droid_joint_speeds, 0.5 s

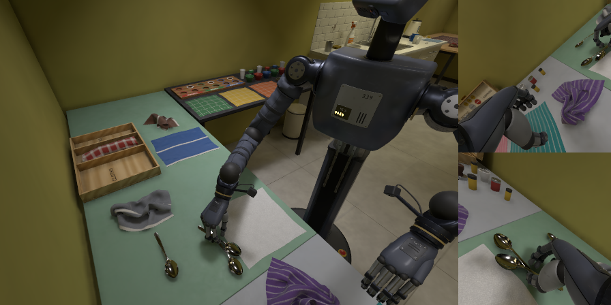R joints 19 21 -25 93 21 -59 25, 586 -160 33, 6 19 -98, 100 6 7, 15, tips 15 32 124, 24 62 126, 6 62 125, -10 41 66, -21 39 59. L joints 33 70 -47 130 36 -58 46, 482 251 188, 17 0 -99, -95 27 -16, 60, tips 15 -10 124, 21 -84 126, 4 -84 125, -12 -84 121, -27 -87 109. Torso joints 759. Base. Camera 890 148 732, -59 -53 -61, -68 74 2

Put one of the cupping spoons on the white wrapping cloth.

[-0.02, -0.01, -0.01, -0.06, -0.01, 0.07, -0.01, 0.83, 0.000, 0.000, 0.000, 0.000, 0.000, -0.002, 0.000, 0.000, 0.000, 0.000, 0.000, 0.000, 0.000, 0.000, 0.000, 0.00, 0.00, 0.00, 0.00, 0.00, 0.00, 0.00, 0.38, 0.000, 0.000, 0.000, 0.000, 0.000, 0.000, 0.000, 0.000, 0.000, 0.000, 0.000, 0.000, 0.000, 0.000, 0.000, 0.000, 0.000, 0.000, 0.000]
